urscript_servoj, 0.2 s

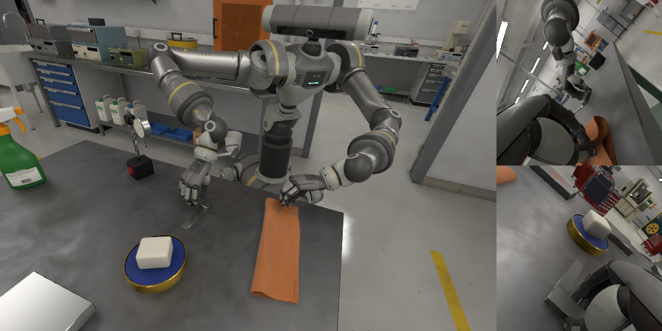R joints 79 104 -85 127 36 -61 97, 454 -505 15, 3 -2 -100, 63 -77 4, 15, tips 12 25 104, 18 52 106, 3 52 105, -10 52 101, -24 49 92. L joints 90 -5 -85 61 125 -46 -79, 557 -287 31, -4 -47 -88, 42 79 -44, 0, tips 17 -31 105, 17 -41 100, 4 -40 100, -11 -55 102, -23 -59 92. Torso joints 182. Camera 953 -603 453, -76 37 -53, 40 91 6
servoj([1.3740, 1.8161, -1.4763, 2.2122, 0.6220, -1.0702, 1.6985]) # right
rq_move(207) # right
set_thumb([0.012, 0.025, 0.104]) # right
set_index([0.018, 0.052, 0.106]) # right
set_middle([0.003, 0.052, 0.105]) # right
set_ring([-0.010, 0.052, 0.101]) # right
set_little([-0.024, 0.049, 0.092]) # right
servoj([1.5763, -0.0882, -1.4763, 1.0687, 2.1837, -0.8064, -1.3844]) # left
rq_move(255) # left
set_thumb([0.017, -0.031, 0.105]) # left
set_index([0.017, -0.041, 0.100]) # left
set_middle([0.004, -0.040, 0.100]) # left
set_ring([-0.011, -0.055, 0.102]) # left
set_little([-0.023, -0.059, 0.092]) # left
set_torso([0.182])

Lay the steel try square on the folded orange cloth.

servoj([1.3741, 1.8166, -1.4757, 2.2136, 0.6215, -1.0719, 1.6982]) # right
rq_move(254) # right
set_thumb([0.012, 0.042, 0.098]) # right
set_index([0.017, 0.043, 0.103]) # right
set_middle([0.004, 0.049, 0.104]) # right
set_ring([-0.010, 0.050, 0.100]) # right
servoj([1.5833, -0.0821, -1.4742, 1.0810, 2.1815, -0.8065, -1.3730]) # left
set_thumb([0.017, -0.036, 0.104]) # left
set_index([0.017, -0.036, 0.098]) # left
set_little([-0.023, -0.060, 0.092]) # left
